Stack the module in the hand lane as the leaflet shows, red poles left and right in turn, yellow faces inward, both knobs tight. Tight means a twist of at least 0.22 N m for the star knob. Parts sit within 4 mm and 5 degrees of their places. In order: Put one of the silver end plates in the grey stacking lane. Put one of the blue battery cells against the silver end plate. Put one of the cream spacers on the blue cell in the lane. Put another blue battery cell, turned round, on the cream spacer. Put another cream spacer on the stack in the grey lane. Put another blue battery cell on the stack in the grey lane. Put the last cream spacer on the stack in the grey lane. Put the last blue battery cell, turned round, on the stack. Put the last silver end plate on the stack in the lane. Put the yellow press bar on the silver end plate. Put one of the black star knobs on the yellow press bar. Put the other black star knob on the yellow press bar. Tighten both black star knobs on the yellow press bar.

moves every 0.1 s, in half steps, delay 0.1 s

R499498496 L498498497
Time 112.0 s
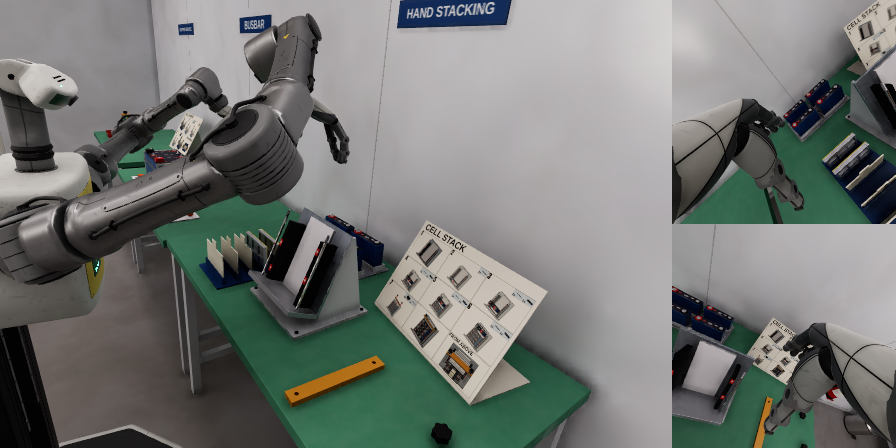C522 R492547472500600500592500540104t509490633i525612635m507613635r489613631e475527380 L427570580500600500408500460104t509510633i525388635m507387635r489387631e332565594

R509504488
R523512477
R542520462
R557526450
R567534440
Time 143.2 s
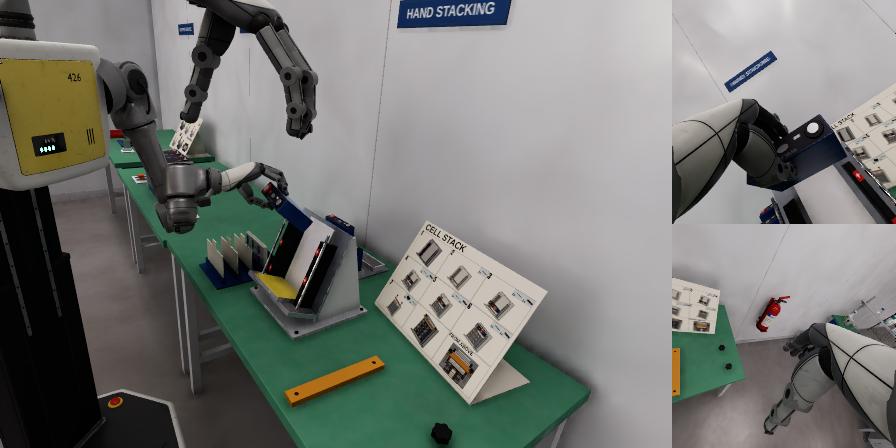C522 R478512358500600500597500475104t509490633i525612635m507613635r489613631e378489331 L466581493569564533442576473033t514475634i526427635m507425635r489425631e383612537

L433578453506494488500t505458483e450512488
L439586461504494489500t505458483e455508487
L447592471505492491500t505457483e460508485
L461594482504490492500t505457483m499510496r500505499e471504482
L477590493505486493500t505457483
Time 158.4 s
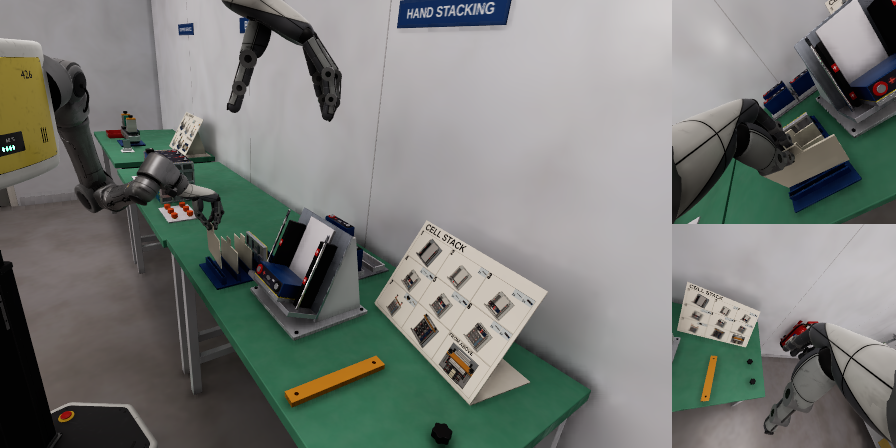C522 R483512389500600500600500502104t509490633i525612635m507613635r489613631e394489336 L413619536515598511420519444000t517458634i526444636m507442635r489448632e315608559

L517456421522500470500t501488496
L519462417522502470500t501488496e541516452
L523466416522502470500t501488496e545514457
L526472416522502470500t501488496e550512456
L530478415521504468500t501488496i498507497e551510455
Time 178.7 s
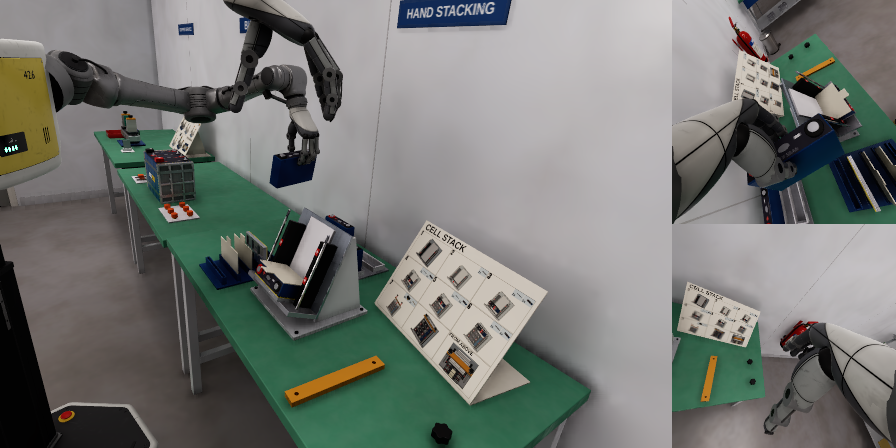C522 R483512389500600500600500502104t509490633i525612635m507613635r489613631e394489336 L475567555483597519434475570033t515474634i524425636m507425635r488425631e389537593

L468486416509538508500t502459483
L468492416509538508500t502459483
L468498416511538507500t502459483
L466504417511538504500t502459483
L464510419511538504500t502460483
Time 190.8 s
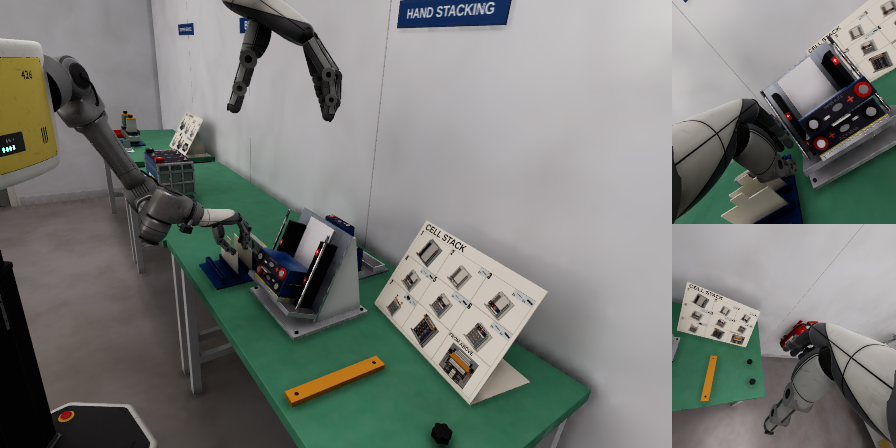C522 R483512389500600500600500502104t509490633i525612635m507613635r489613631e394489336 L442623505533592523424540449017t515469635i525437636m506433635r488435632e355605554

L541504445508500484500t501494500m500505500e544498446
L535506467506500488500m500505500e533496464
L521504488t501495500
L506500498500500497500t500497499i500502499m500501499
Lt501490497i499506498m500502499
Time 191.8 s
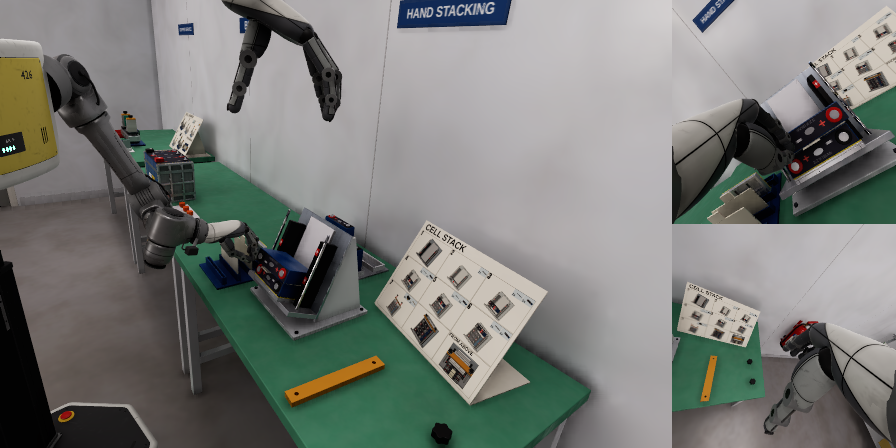C522 R483512389500600500600500502104t509490633i525612635m507613635r489613631e394489336 L451623494543586529429551452000t518454632i525443634m507443634r488439632e365605541

Lt499505502m500497501
hold
Lm500499501
hold
L500500503
L502502506
L506504508
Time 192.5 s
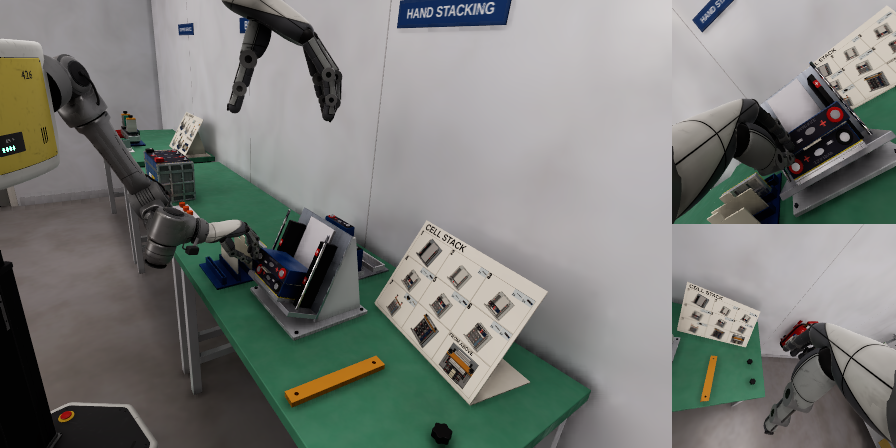C522 R483512389500600500600500502104t509490633i525612635m507613635r489613631e394489336 L451623495543586529429551452002t517459634i524440635m506440635r488439632e365605542

L507504509
L507502509
L506502508
L506502508
L506504508
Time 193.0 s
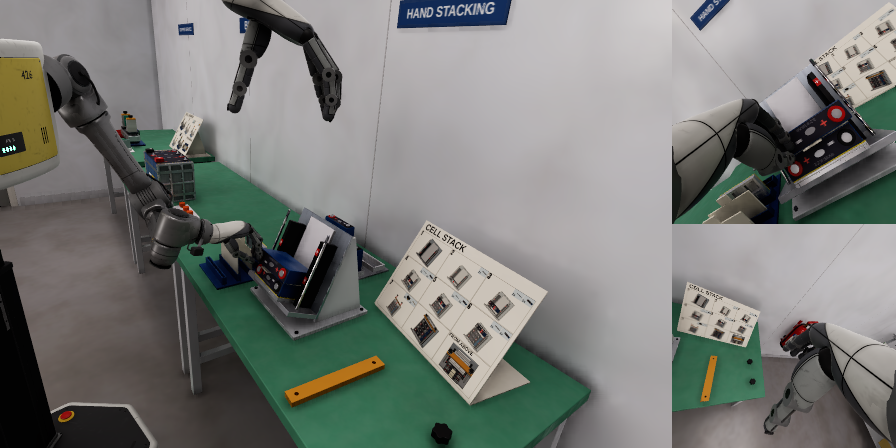C522 R483512389500600500600500502104t509490633i525612635m507613635r489613631e394489336 L453625496543586529429551452002t517459634i524440635m506441635r488439632e365605543

L507504509
L510506510
L511508511m500496502
L509504508500500500500m500499500
L505502506
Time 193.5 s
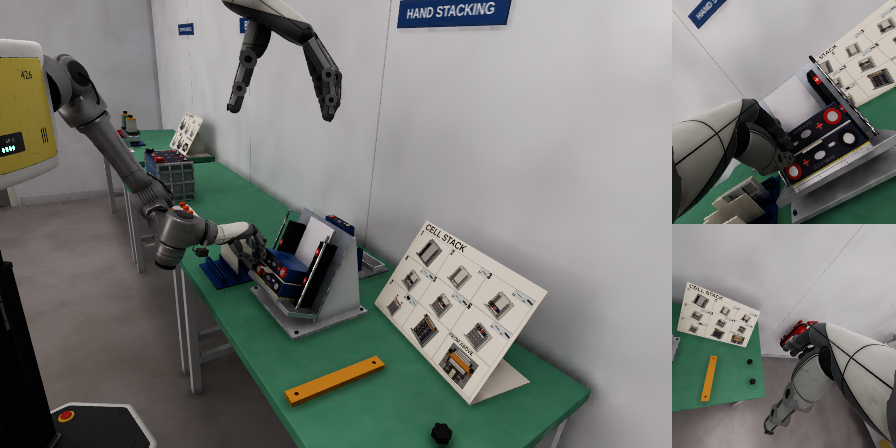C522 R483512389500600500600500502104t509490633i525612635m507613635r489613631e394489336 L456626498542586529429551452002t517459634i524441635m506440635r488439632e366604543

L505502506
hold
L501500504
hold
hold
L500500503m500499501
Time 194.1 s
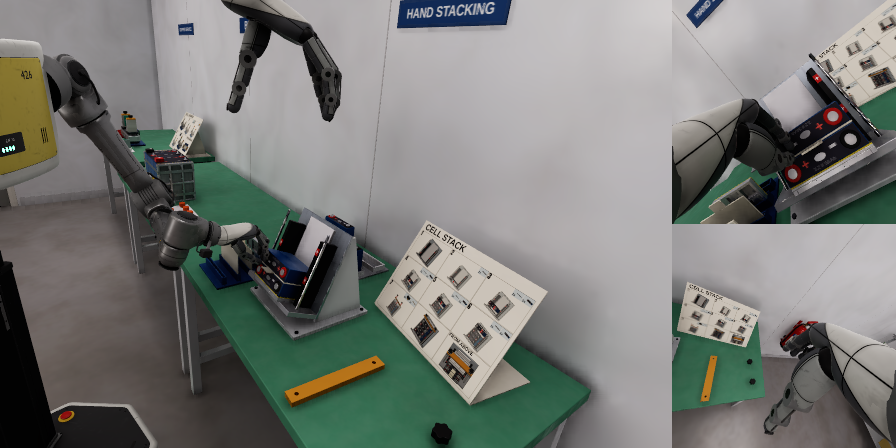C522 R483512389500600500600500502104t509490633i525612635m507613635r489613631e394489336 L457627499543586529429551452002t517459634i524440635m506441634r488439632e366604544

L490496497t499504500i500496500m500494501r500496500
L477488487t499508500i500492500m501488501r500493500
L463480486498500501500r500493500e495504494
L454478490497500505500m500496500e490504500
L449482519493500511500
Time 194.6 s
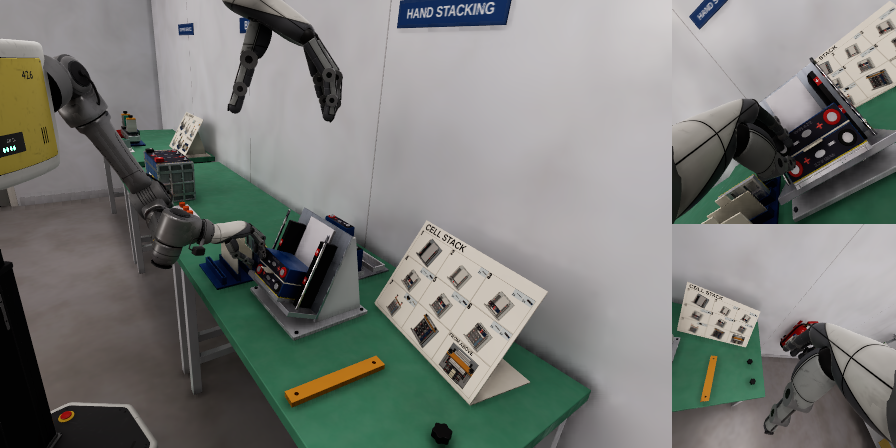C522 R483512389500600500600500502104t509490633i525612635m507613635r489613631e394489336 L452624497542586528429551451018t516466634i524433635m507431635r488432632e365605543

L449490555490500516500
L453496585488500520500m500501500
L454500600486500521500e449490578
L455500601486498521500e450482582
L456498603486498521500e449478581
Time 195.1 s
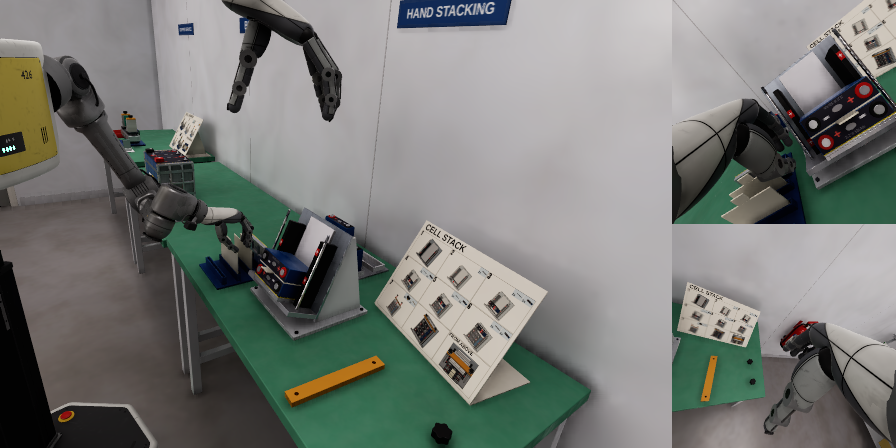C522 R483512389500600500600500502104t509490633i525612635m507613635r489613631e394489336 L439623516526595517422532447018t516467634i525433635m507432635r488432632e351604560

L455498601486498521500e445476576
L455498601488500520500e444470577
L455500599488500520500e445464573
L456500596488498520500e446460568
L462506581489498519500
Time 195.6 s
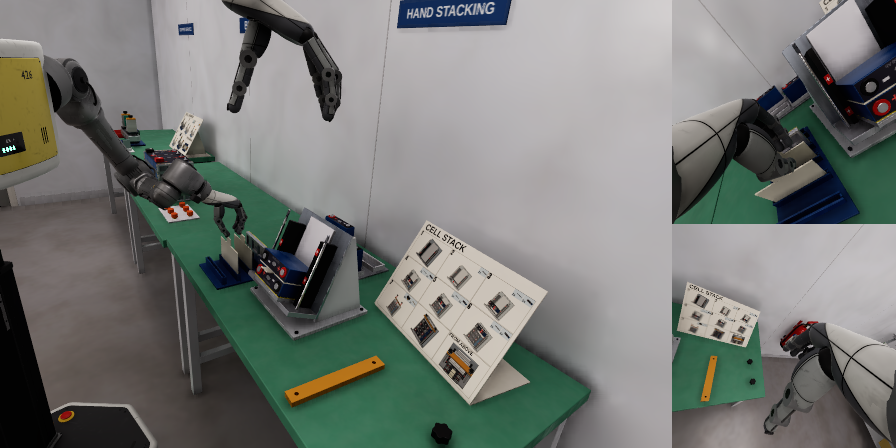C522 R483512389500600500600500502104t509490633i525612635m507613635r489613631e394489336 L428624538510599506418512444018t516467634i525433635m507432635r488432632e339598576

L471512561490500516500
L481514538493500511500
hold
L497502505
hold
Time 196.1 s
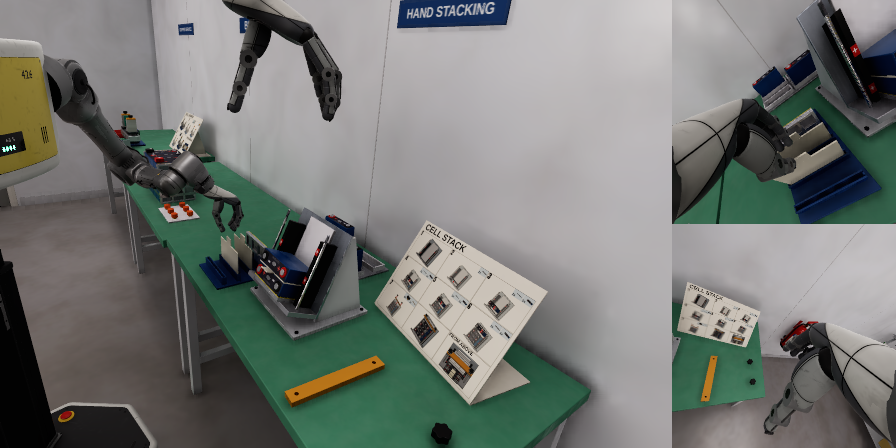C522 R483512389500600500600500502104t509490633i525612635m507613635r489613631e394489336 L422626549500600500418500443018t516467634i525433635m507432635r488432632e329592585

hold
L497516500501500502500
L496532501
L496538501
L497532500
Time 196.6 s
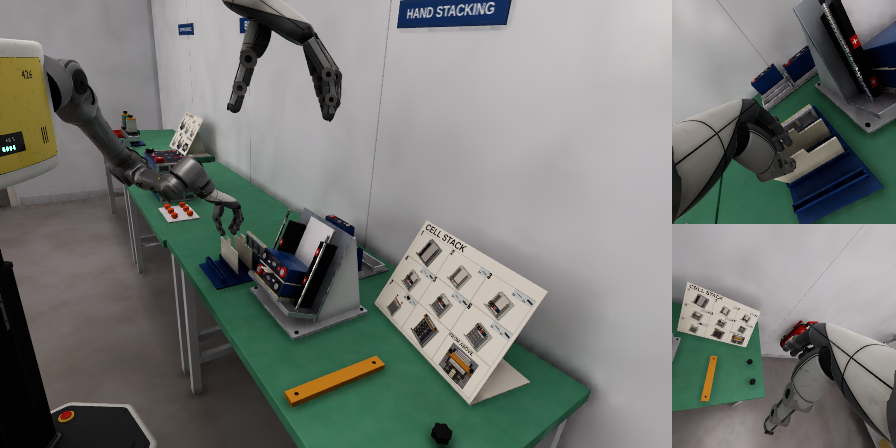C522 R483512389500600500600500502104t509490633i525612635m507613635r489613631e394489336 L422631549499600501418500443018t516467634i525433635m507432635r488432632e329592585

L497526500
L497522500e499502498
L497514500
hold
hold
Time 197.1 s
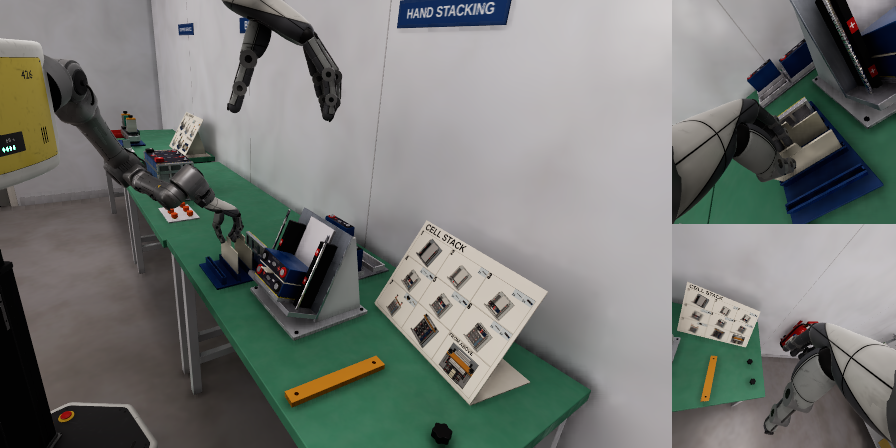C522 R483512389500600500600500502104t509490633i525612635m507613635r489613631e394489336 L422636549500600501418500443018t516467634i525433635m507432635r488432632e327593584

hold
hold
hold
L499498498
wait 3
Lt500497500i500503500m500503500r500504500
Lt501496500i500504500m500505500r500506500
Lt501496500i500504500m500505500r500506500
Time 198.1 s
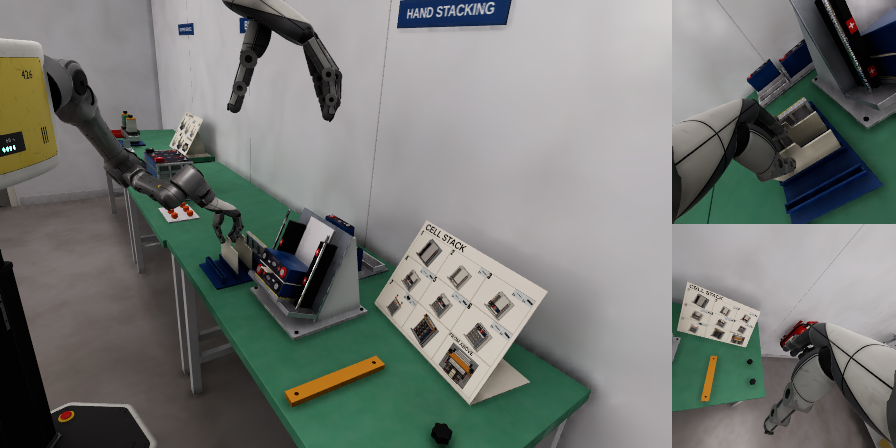C522 R483512389500600500600500502104t509490633i525612635m507613635r489613631e394489336 L422636549500600501418500443016t516465634i525434635m507434635r488433632e327593584

Lt501496500i500504500m500505500r500506500
Lt501496500i500504500m500505500r500506500
Li500504500m500505500r500506500
Lt501496500i500505500m500505500
Li500505500m500504500
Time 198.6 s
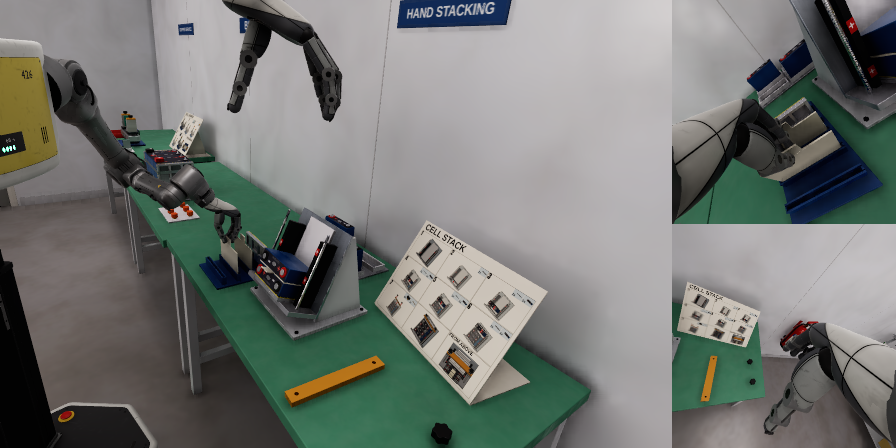C522 R483512389500600500600500502104t509490633i525612635m507613635r489613631e394489336 L422636549500600501418500443003t517460634i525440635m507441635r488443632e327593584

Lt500501500m500501500r500501499
Lt500495498i500501499m500502499r500503500
Lt501489496i499503498m500503498
Lt502485495i499505498
L497490500t501487495i499506497m499504497
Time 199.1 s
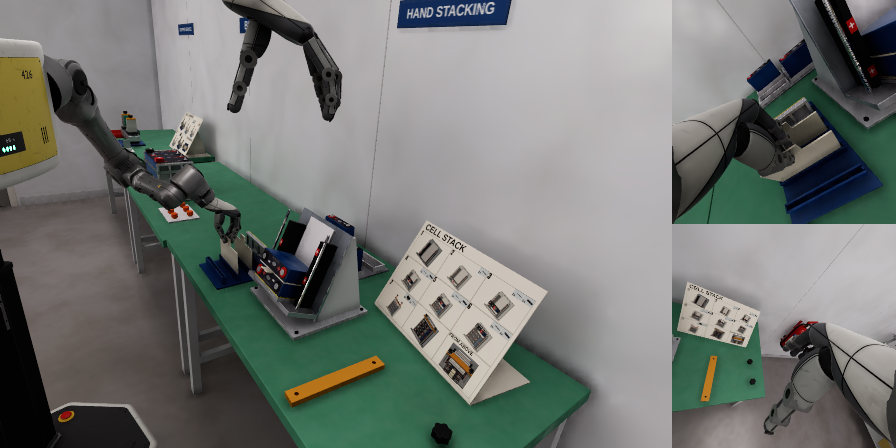C522 R483512389500600500600500502104t509490633i525612635m507613635r489613631e394489336 L422636549500600501418500443000t517458634i525443635m507443636r488447632e327593584

L497474500t501487496i499507497m499505497
L497462500t501488496m499506497r500501500
L497458500500500497500t501488496m500506498
L498458497505502493500t501488496
L496456488510506487500t501488496
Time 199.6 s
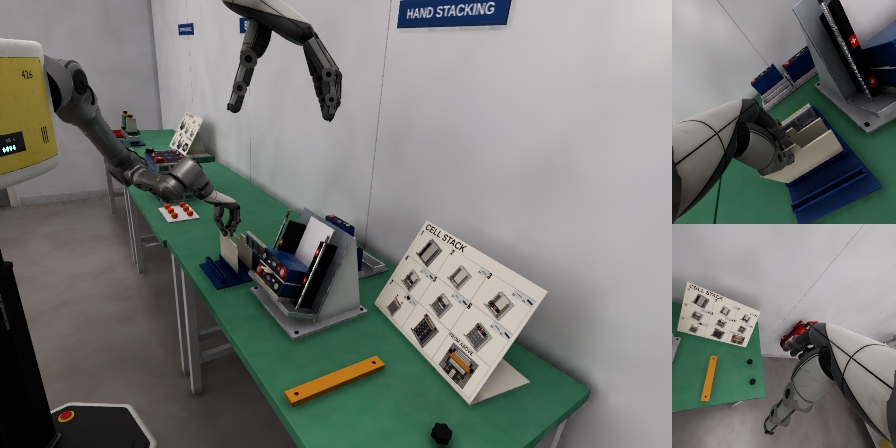C522 R483512389500600500600500502104t509490633i525612635m507613635r489613631e394489336 L422629549501600501418501443000t517457634i525443635m507443635r488448632e328593584

L495450474514508479500t501488496e506500501
L492444458517510474500t501488496e507506492
L493440442519510470500t501488496e516516478
L495440428521510468500t501488496e526526465
L497442418520508467500t501488496e534534453
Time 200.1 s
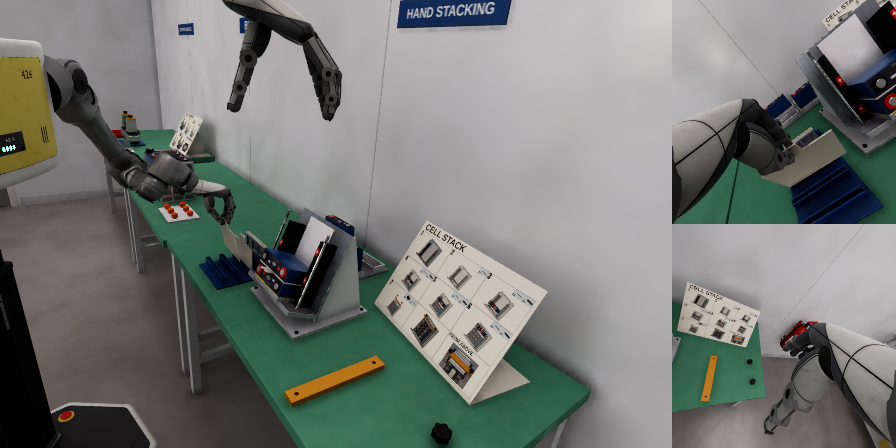C522 R483511389500600500600500502104t509490633i525612635m507613635r489613631e394489336 L422615540522596514417527452000t517457634i525443635m507443636r488448632e329594583

L502444412518506468500t501488496e544536443
L505450409518506468500t501488496e551536435
L511454407518506468500t501488496e541542420
L517460405519504465500t501488496m499506497e533544409
L522464404519502465500t500488496
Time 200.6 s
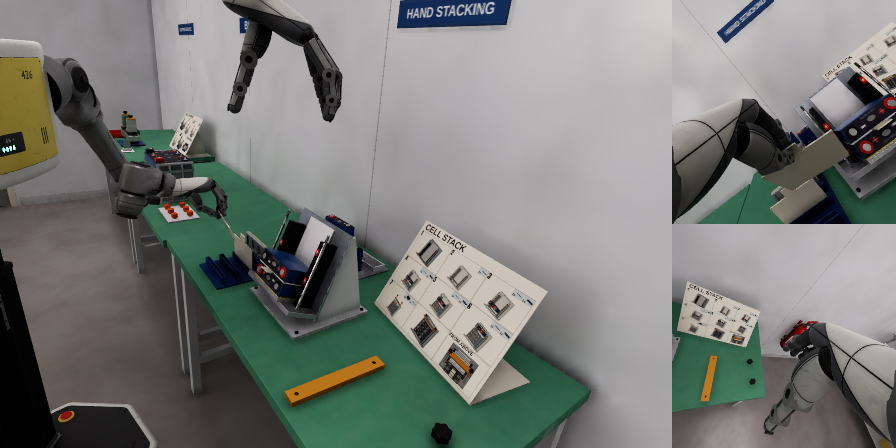C522 R483512389500600500600500502104t509490633i525612635m507613635r489613631e394489336 L425602518549582528426557463000t517457634i525443635m507443636r488448632e339603568

L529472404519502465500t500488496
L537480408517502466500t500488496e547518420
L545488411517500466500t500488496e540516418
L554498417520498467500t500488496
L565510427519496470500t500488496
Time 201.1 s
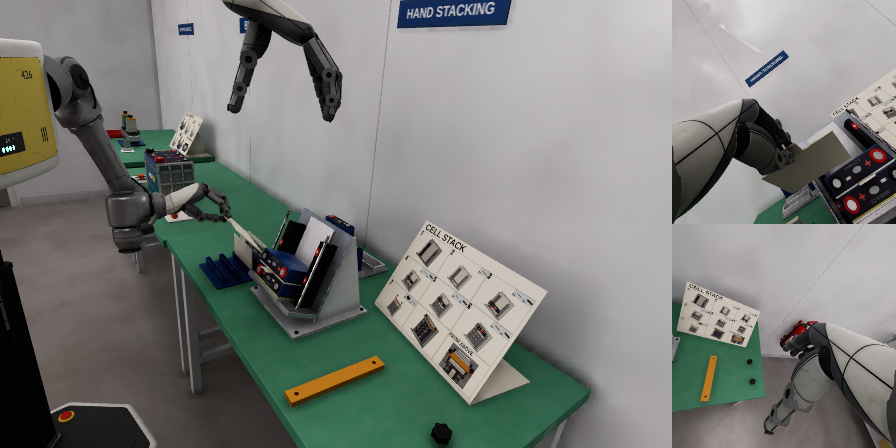C522 R483512389500600500600500502104t509490633i525612635m507613635r489613631e394489336 L435595495570558540447581474000t517457634i525443635m506443636r488448632e349610546

L574524442517494474500t500488496
L570530463511492481500t500488496
L559530487505492491500t500488496
L538520503t500488496
L516508508t500488496
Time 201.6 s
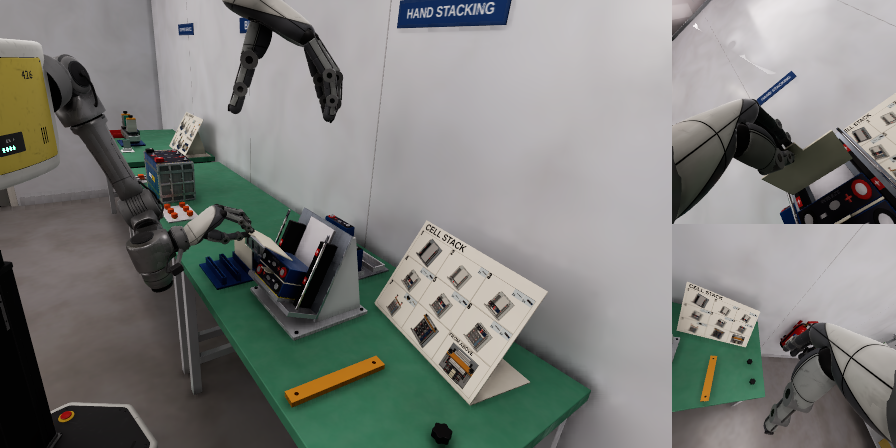C522 R483512389500600500600500502104t509490633i525612635m507613635r489613631e394489336 L452601484575540552464591482000t517457634i525443635m506443636r488448632e362608531

L502500506500500500500t500488496
Lt500488496
Lt500489496
L507508505497498500500t500489496
L518524514496494498500t500489496
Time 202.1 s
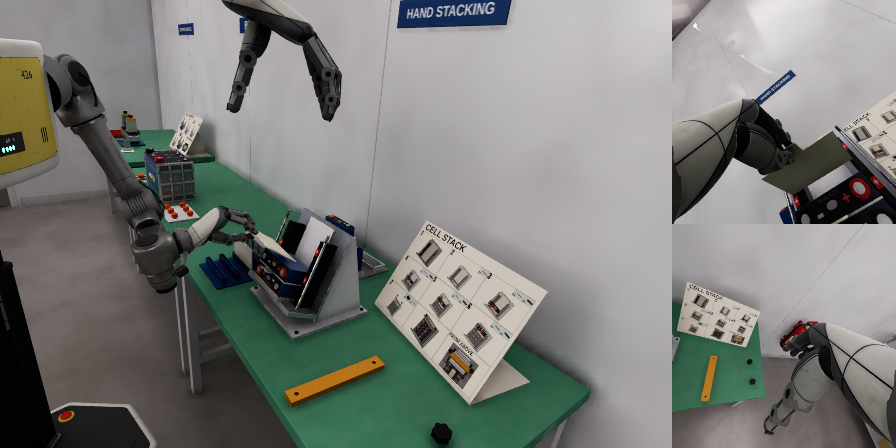C522 R483512389500600500600500502104t509490633i525612635m507613635r489613631e394489336 L453602485575541552464591482000t517457634i525443635m506443636r488448632e363608531

L527538522496492498500t500489496
L530546525t500489496m500507496
L527546522t500489496e516494500
L523544520t500489496
L518538516t500488496
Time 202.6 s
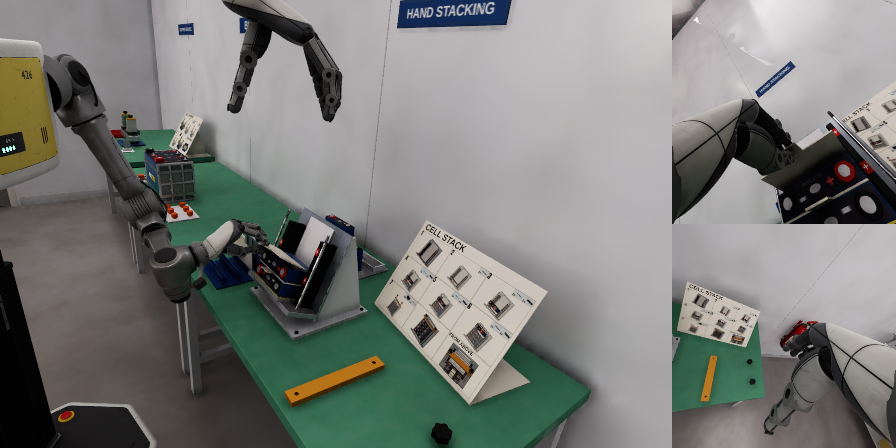C522 R483512389500600500600500502104t509490633i525612635m507613635r489613631e394489336 L460612490574541554465591478000t517457634i525443635m507443635r488448632e365607529

L513530513t500488496
L509522508t500488496
L506520508t500488496
L505516506t500488496
Lt500488496i498506498
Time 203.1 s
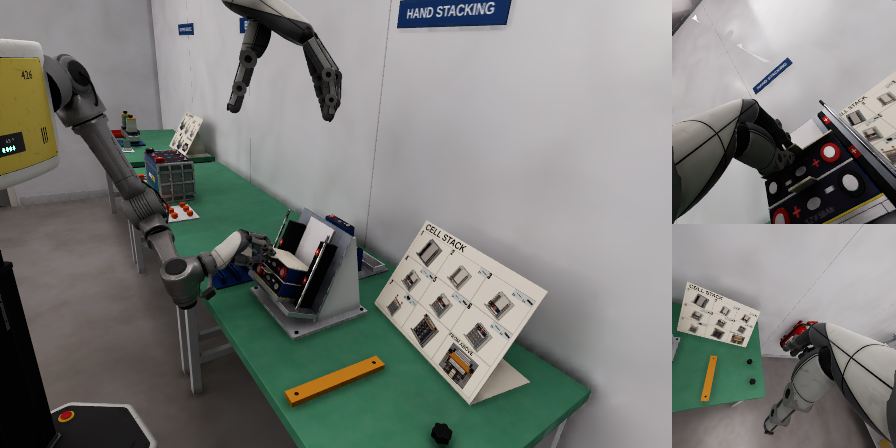C522 R483512389500600500600500502104t509490633i525612635m507613635r489613631e394489336 L464620492574541554465591478000t517458634i525443635m507443635r488448632e366607528

L500500503t500488496
Lt500488496
Lt500488496
Lt499488496
Lt499488496
Lt499488496
L497498502t499487496
Lt499487496
Lt499488495
Lt499488495
Lt499491497i500504499m500504498
Lt500497499i500501499m500501499
Lt500500501i500499500m500499500
Lt500501500r500499500
Li500499500m500499500r500498500
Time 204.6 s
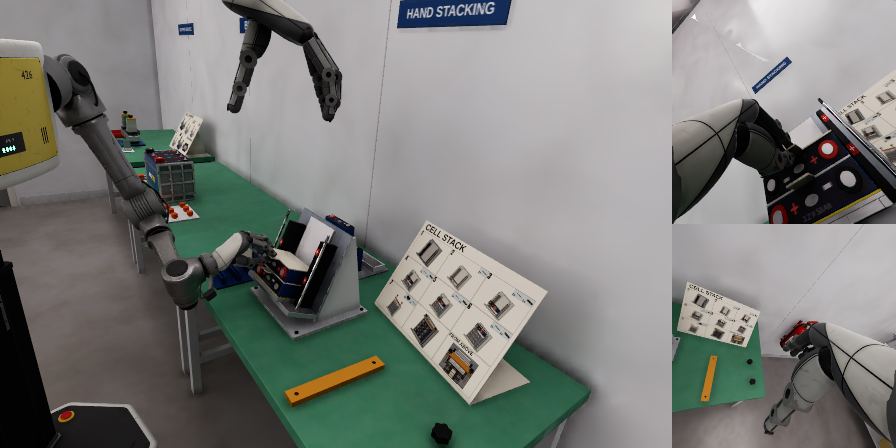C522 R483512389500600500600500502104t509490633i525612635m507613635r489613631e394489336 L464620493574541554465591478001t517459635i524442635m507442635r488448632e366607528

Lt500501500i500499500m500499500
Lt500503500i500497500m500497500r500496500
Lt499506500i500493500m500492500r500492500
Lt499509500i500490500m500490500r500490499
Lt498510500i500489500m500488500r500486500
Lt498511500i500488500m500489500r500485500
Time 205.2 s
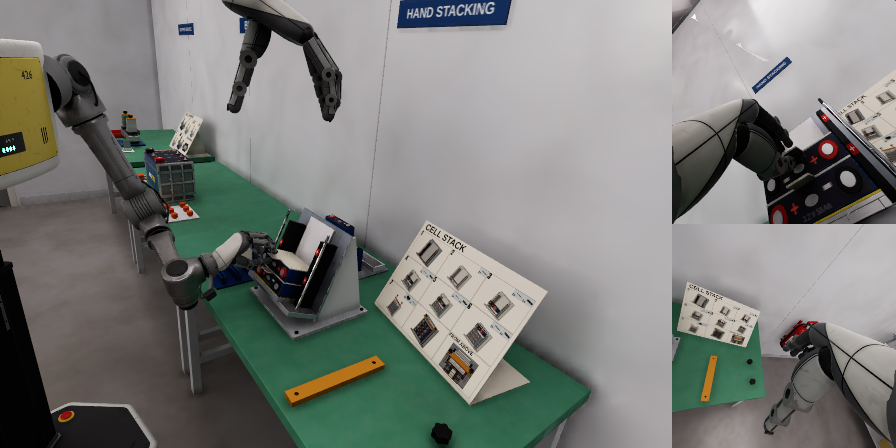C522 R483512389500600500600500502104t509490633i525612635m507613635r489613631e394489336 L464620493574541554465591478018t516467634i524433635m507433635r488438631e366607528

Lt498511500i500489500m500489500
Lt498511499i501489500m500489500r500488500
Lt499508500i501492500m500492500r500489500
hold
Li500498500
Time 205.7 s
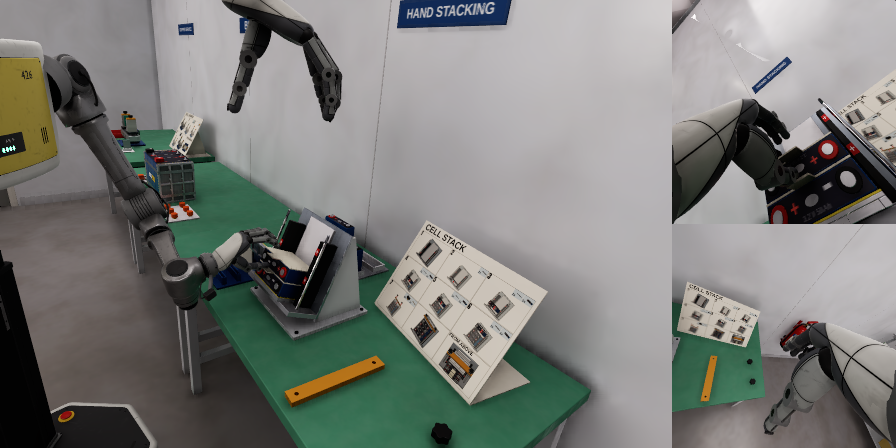C522 R483512389500600500600500502104t509490633i525612635m507613635r489613631e394489336 L464620493574541554465591478048t513481634i525417635m507417635r488417631e366607528

L498498504t500503500
hold
L496498501t499503500
L483490491
L466482483t499504500
L457476490495500504500t500502500
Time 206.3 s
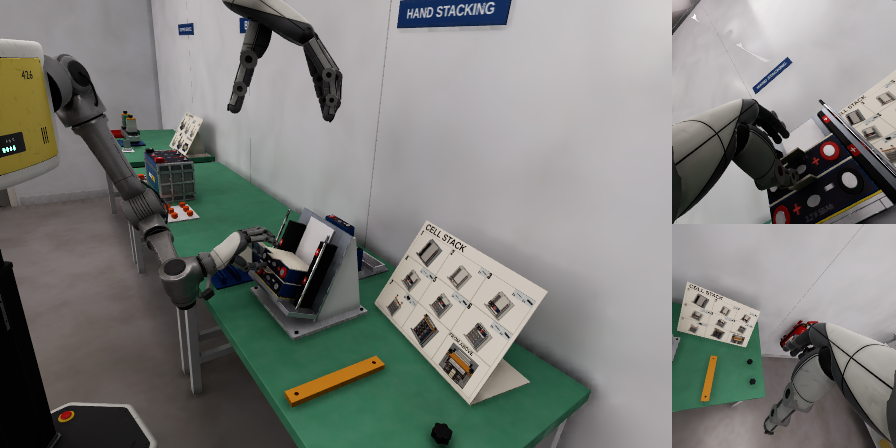C522 R483512389500600500600500502104t509490633i525612635m507613635r489613631e394489336 L461619491574541554465591478052t513484634i525416635m507416635r488415631e365607528

L453476509492500509500t500499500
L456476547488502517500
L463480585484502522500e453504580
L471484609481502525500e453496593
L479490616481502525500e456490593
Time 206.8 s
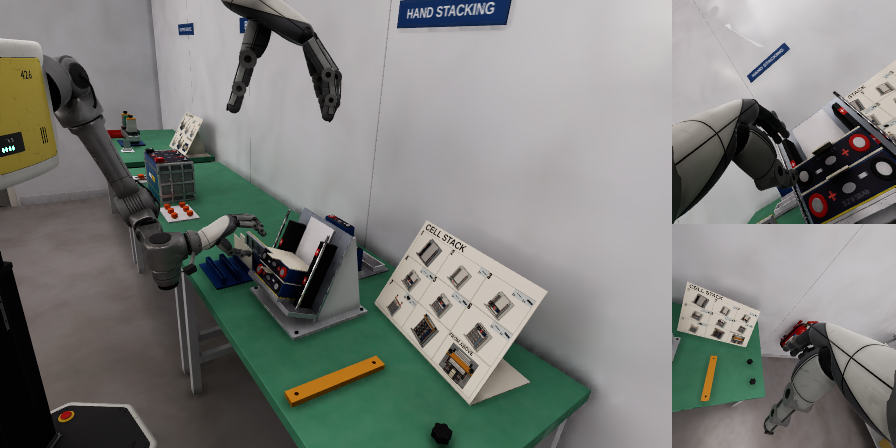C522 R483512389500600500600500502104t509490633i525612635m507613635r489613631e394489336 L452614501568556548452583470051t513483634i525416635m507416635r488415631e356609538

L488492618483502524500e459484590
L496494618484502525500e465478588
L504496616484502525500e474472584
L511498618483504526500e480466582
L521498618483504526500e490460579
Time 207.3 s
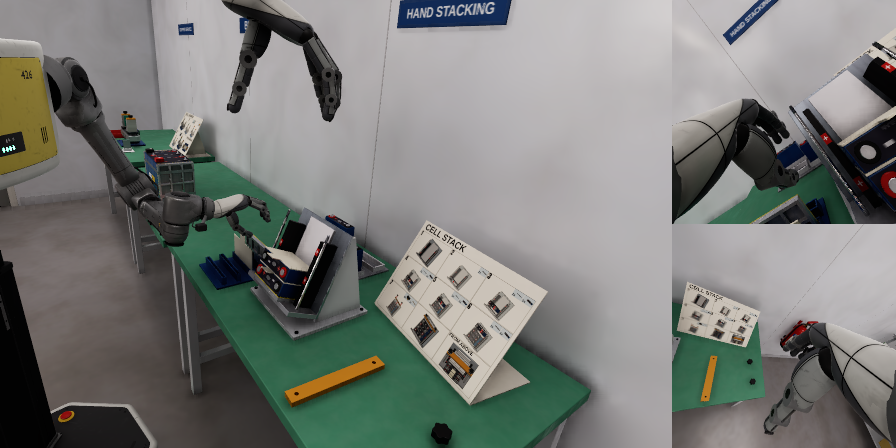C522 R483512389500600500600500502104t509490633i525612635m507613635r489613631e394489336 L450614530553577535434564460051t513483634i525416635m507416635r488415631e345605562

L526502617483504526500e499454574
L533504614483504526500e511448570
L541506610482504529500e521444565
L548506607482504529500e534442557
L554508605484504528500e544440550
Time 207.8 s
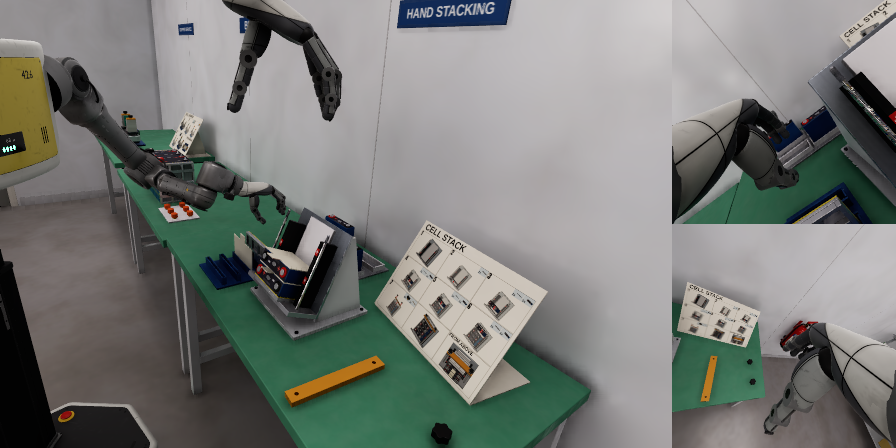C522 R483512389500600500600500502104t509490633i525612635m507613635r489613631e394489336 L458617559532593519419538455051t513483634i525416635m507416635r488415631e345592581

L562510602485504530500
L565510599485504530500
L566510591485504527500
L562510579486504524500
L550508560489502519500
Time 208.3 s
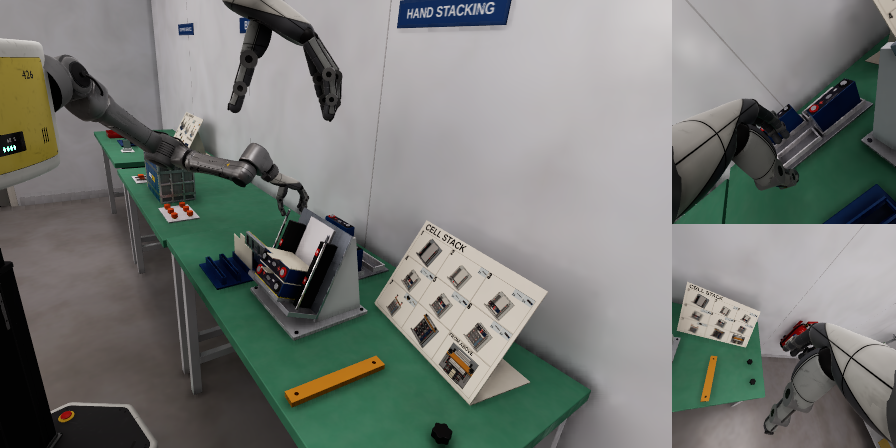C522 R483512389500600500600500502104t509490633i525612635m507613635r489613631e394489336 L473620583508600505411510455051t513483634i525416635m507416635r488415631e358578591

L536504543494502512500
L517502522
L505498509500500500500
hold
hold
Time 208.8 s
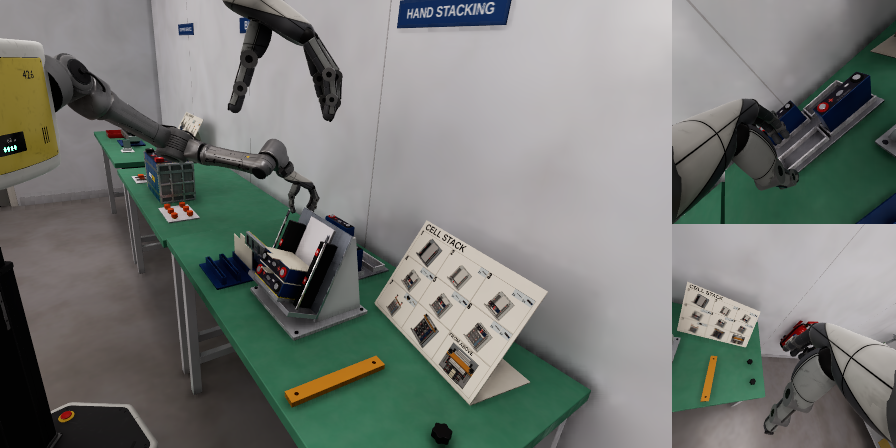C522 R483512389500600500600500502104t509490633i525612635m507613635r489613631e394489336 L480621590501600500410501456051t513483634i525416635m507416635r488415631e367572591

hold
hold
L499500496
L499500496
hold
hold
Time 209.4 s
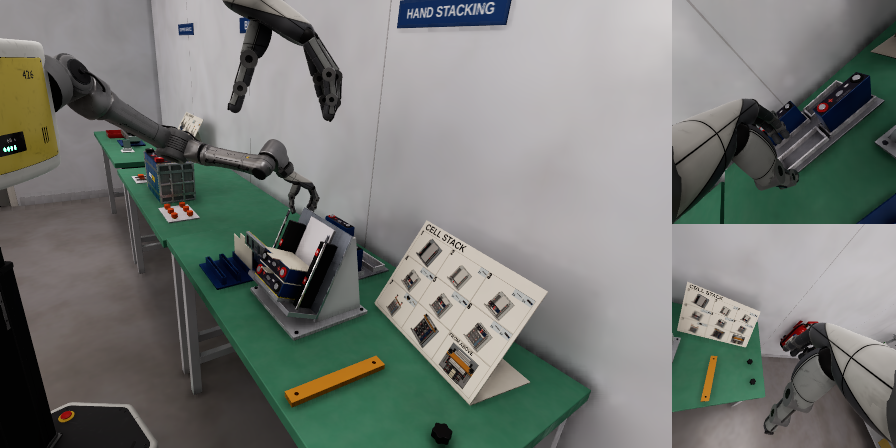C522 R483512389500600500600500502104t509490633i525612635m507613635r489613631e394489336 L480622590501600501410501456051t513483634i525416635m507416635r488415631e368572591

hold
B506502504
B517506512
B528510520
B537513526
B542515530
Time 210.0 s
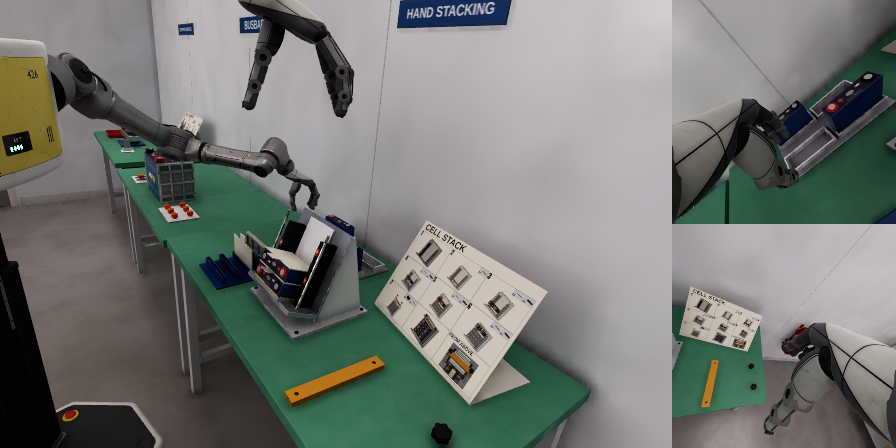C522 R490511395500600500600500505104t509490633i525612635m507613635r489613631e404489341 L481621596501600501412502453051t513483634i525416635m507416635r488415631e370572594

B543515531
L493496501500500500500 B540514529
L489492499500500500500 B533511523
B523508516
L492492493 B511504508
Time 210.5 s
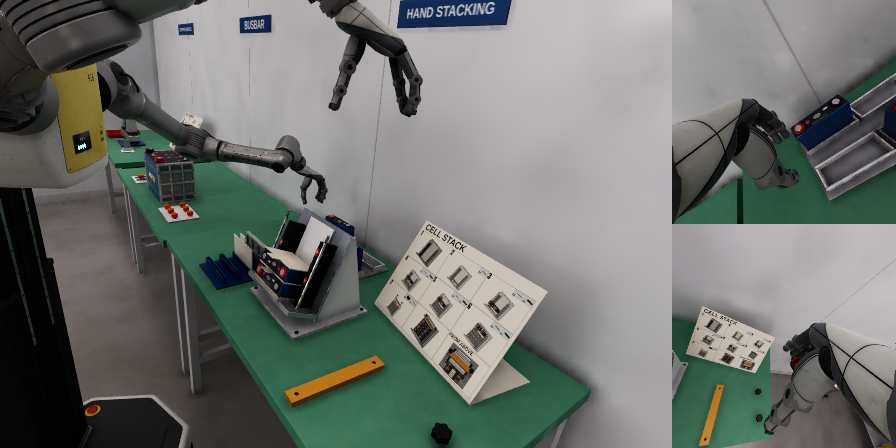C522 R517512424499600500599501515104t509490633i525612635m507613635r489613631e435489358 L488623622500600500417500445051t513483634i525416635m507416635r488415631e376572608

hold
hold
hold
hold
hold
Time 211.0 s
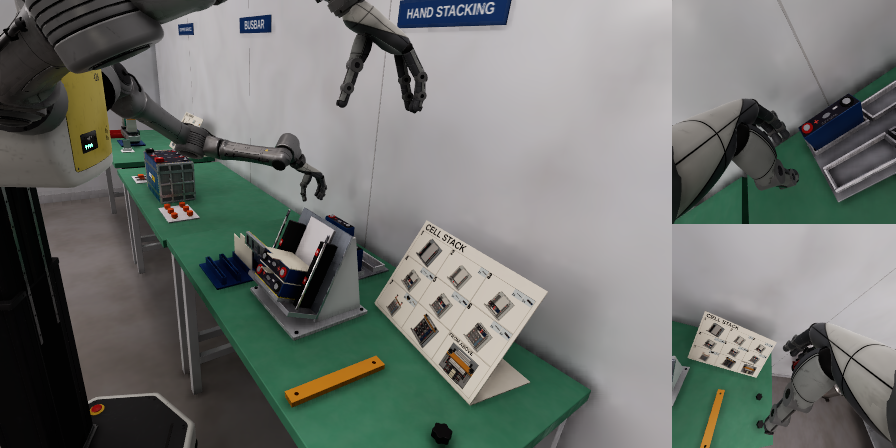C522 R519511426500600500599500516104t509490633i525612635m507613635r489613631e439489361 L487621625500600501417501444051t513483634i525416635m507416635r488415631e376572610

hold
hold
hold
L515504490
L540514484
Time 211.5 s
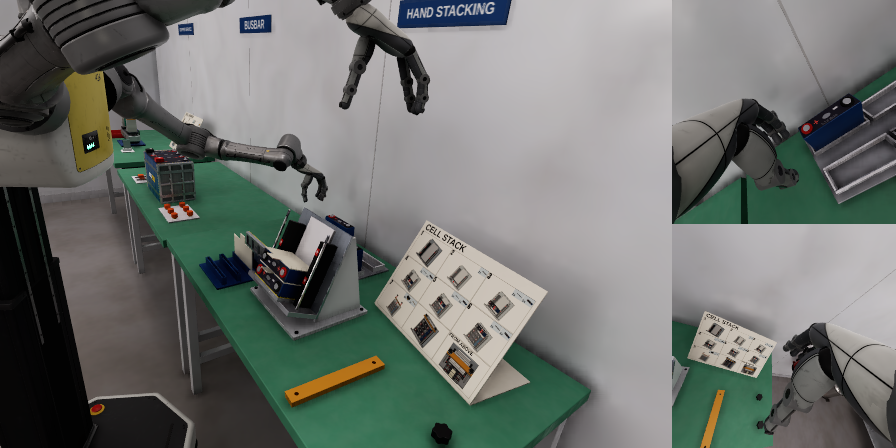C522 R520512427500600500599500516104t509490633i525612635m507613635r489613631e439489361 L488622625500600501417500444051t513483634i525416635m507416635r488415631e377572610

L566524477
L577528472
L584528468
R496498498 L581524470
L563520476
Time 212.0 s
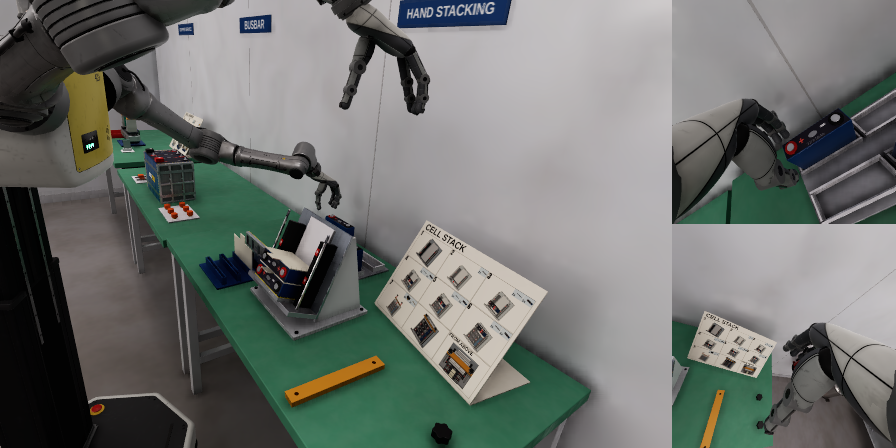C522 R520512427500600500599500516104t509490633i525612635m507613635r489613631e439489362 L504628620499600500417500444051t513483634i525416635m507416635r488415631e394573599

R494498499 L542518482
L521512491
hold
L497500500
hold
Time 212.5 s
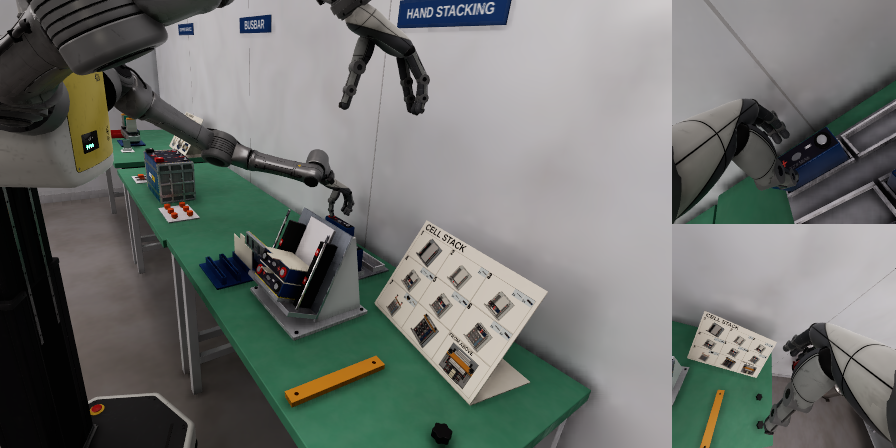C522 R520512427500600500599500516104t509490633i525612635m507613635r489613631e439489361 L515632616500600500417500444051t513483634i525416635m507416635r488415631e405572590

hold
hold
hold
L496498501
hold
hold
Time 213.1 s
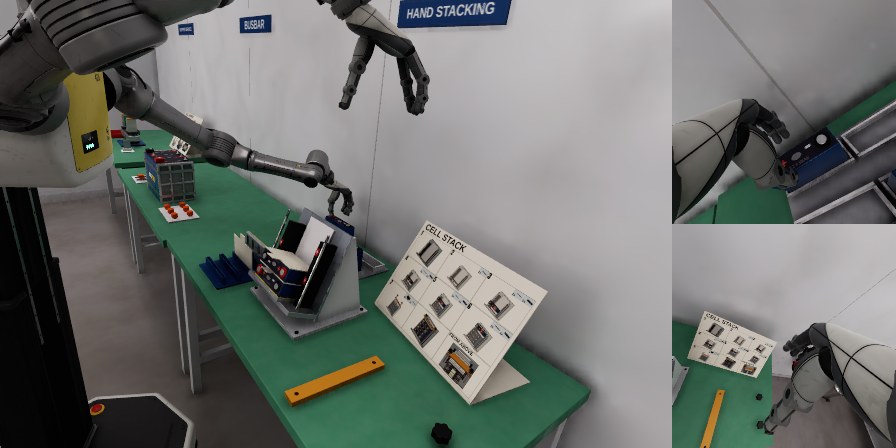C522 R520512427500600500599500516104t509490633i525612635m507613635r489613631e439489361 L515633616500600501417501444051t513483634i525416635m507416635r488415631e405572590

hold
L497518500
L498536501497500500500
L498542501
L498534501
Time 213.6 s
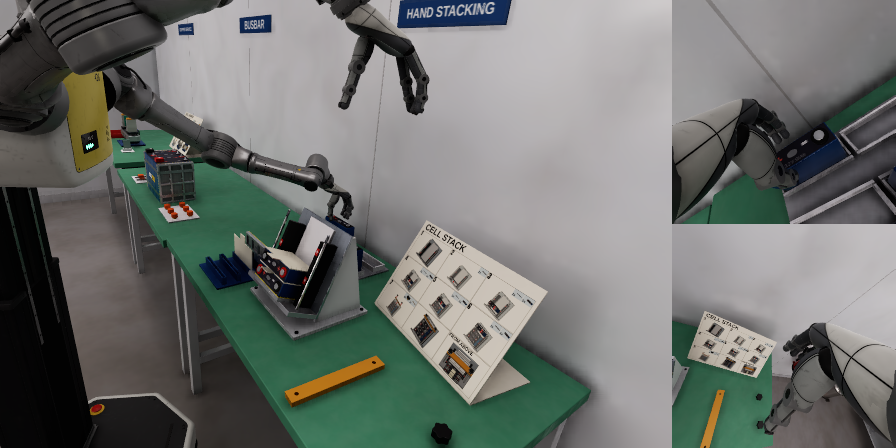C522 R520512427500600500599500516104t509490633i525612635m507613635r489613631e439489361 L515638616500600499417500444051t513483634i525416635m507416635r488415631e406573589

L499530498
L497522500
L496512498
hold
hold
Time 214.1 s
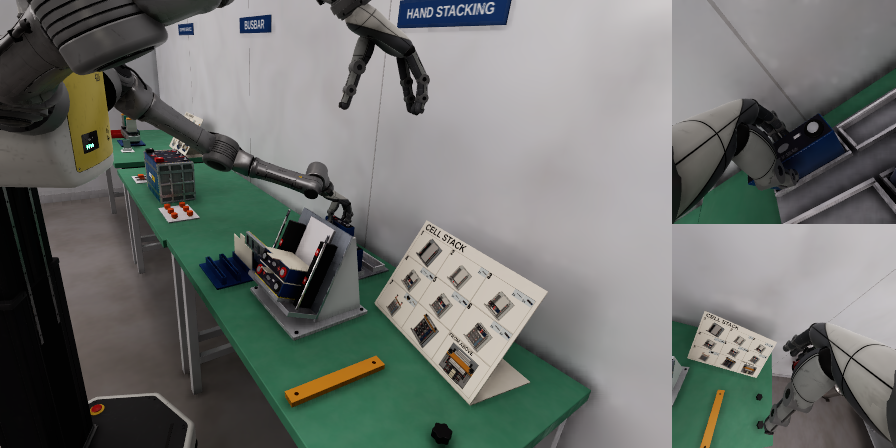C522 R520512427500600500599500516104t509490633i525612635m507613635r489613631e439489361 L515644616500600499417500444051t513483634i525416635m507416635r488415631e408574585

L497496500
hold
hold
L497496500
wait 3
Lt501496500i500503500m500504500r500504500
Lt501495500i500505500m500505500r500505500
Lt501495500m500505500r500505500
Lt501495500i500504500m500505500r500505500
